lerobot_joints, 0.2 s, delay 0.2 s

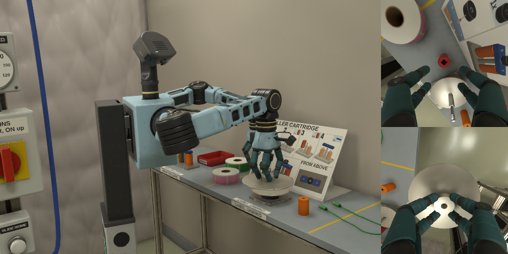R joints 71 109 -57 129 -76 98 -8, 302 -417 227, 0 0 -100, -87 -50 0, 18, tips 19 -18 129, 19 17 130, -19 14 129, -19 -16 129. L joints 103 18 -108 83 -76 77 47, 503 43 132, 0 0 -100, 97 -26 0, 53, tips 19 35 131, 19 -34 131, -19 -34 131, -19 35 131. Torso joints 756. Base. Camera -214 -1376 583, 28 94 -18, 95 -30 -5
{"right_j1.pos": 71.2, "right_j2.pos": 109.3, "right_j3.pos": -57.0, "right_j4.pos": 128.7, "right_j5.pos": -75.7, "right_j6.pos": 97.8, "right_j7.pos": -7.9, "right_grip.pos": 16, "right_thumb_x.pos": 19.0, "right_thumb_y.pos": -18.0, "right_thumb_z.pos": 129.3, "right_index_x.pos": 18.6, "right_index_y.pos": 16.6, "right_index_z.pos": 129.6, "right_middle_x.pos": -18.6, "right_middle_y.pos": 14.4, "right_middle_z.pos": 129.2, "right_ring_x.pos": -18.6, "right_ring_y.pos": -15.6, "right_ring_z.pos": 129.4, "left_j1.pos": 102.6, "left_j2.pos": 17.7, "left_j3.pos": -108.5, "left_j4.pos": 82.9, "left_j5.pos": -76.1, "left_j6.pos": 77.4, "left_j7.pos": 46.8, "left_grip.pos": 48, "left_thumb_x.pos": 18.6, "left_thumb_y.pos": 35.1, "left_thumb_z.pos": 131.1, "left_index_x.pos": 18.6, "left_index_y.pos": -34.5, "left_index_z.pos": 131.3, "left_middle_x.pos": -18.6, "left_middle_y.pos": -34.5, "left_middle_z.pos": 131.3, "left_ring_x.pos": -18.6, "left_ring_y.pos": 34.6, "left_ring_z.pos": 131.3, "t1.pos": 755.6, "forward.pos": 0.0, "left.pos": 0.0, "turn_left.pos": 0.0}

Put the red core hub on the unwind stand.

{"right_j1.pos": 71.3, "right_j2.pos": 109.4, "right_j3.pos": -56.9, "right_j4.pos": 128.8, "right_j5.pos": -75.6, "right_j6.pos": 97.9, "right_j7.pos": -7.9, "right_grip.pos": 3, "right_thumb_x.pos": 18.0, "right_thumb_y.pos": -3.8, "right_thumb_z.pos": 124.1, "right_index_x.pos": 20.6, "right_index_y.pos": -10.4, "right_index_z.pos": 113.6, "right_middle_x.pos": -16.6, "right_middle_y.pos": -5.6, "right_middle_z.pos": 119.2, "right_ring_x.pos": -16.6, "right_ring_y.pos": 8.4, "right_ring_z.pos": 116.4, "left_j1.pos": 95.4, "left_j2.pos": 16.9, "left_j3.pos": -112.2, "left_j4.pos": 80.7, "left_j5.pos": -81.2, "left_j6.pos": 70.4, "left_j7.pos": 46.5, "left_grip.pos": 48, "left_thumb_x.pos": 18.6, "left_thumb_y.pos": 35.5, "left_thumb_z.pos": 131.3, "left_index_x.pos": 18.6, "left_index_y.pos": -34.7, "left_index_z.pos": 131.7, "left_middle_x.pos": -18.6, "left_middle_y.pos": -34.7, "left_middle_z.pos": 131.7, "left_ring_x.pos": -18.6, "left_ring_y.pos": 34.9, "left_ring_z.pos": 131.6, "t1.pos": 755.7, "forward.pos": 0.0, "left.pos": 0.0, "turn_left.pos": 0.0}
